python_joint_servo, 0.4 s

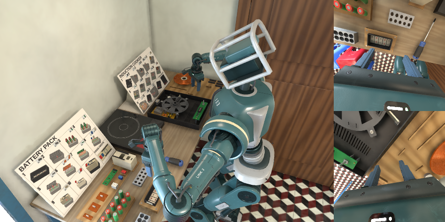R joints 91 84 -99 108 -92 82 -30, 381 -435 892, 0 0 -100, 80 -60 0, 53. L joints 64 81 -55 134 -86 99 52, 312 312 970, 0 -1 -100, 1 -100 1, 80. Torso joints 371. Base. Camera -57 912 1856, 34 -69 -64, -91 -41 -4
right.servo_j([1.580, 1.474, -1.729, 1.879, -1.614, 1.423, -0.525])
right.gripper.move(0.053)
left.servo_j([1.110, 1.416, -0.955, 2.331, -1.506, 1.728, 0.906])
left.gripper.move(0.080)
torso.move(0.371)
base.move(0.000, 0.000, 0.000)

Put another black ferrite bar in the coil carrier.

right.servo_j([1.546, 1.704, -1.699, 1.833, -1.603, 1.423, -0.355])
